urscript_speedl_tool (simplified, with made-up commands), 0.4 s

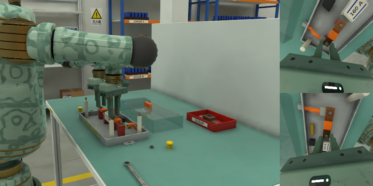R -101 314 1025, 0 100 0, -66 0 -75, 23. L -171 317 1163, 0 100 0, -66 0 -76, 23. Base. Camera 392, 0 22 97, 100 0 0

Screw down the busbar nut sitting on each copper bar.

right: speedl(in_tool([-0.001, -0.002, -0.009, 0.00, -0.02, -2.23]), a=5)
right: rq_move(195)
left: speedl(in_tool([0.001, 0.001, -0.013, -0.01, 0.02, -2.24]), a=5)
left: rq_move(195)
set_base([0.000, 0.000, 0.000])
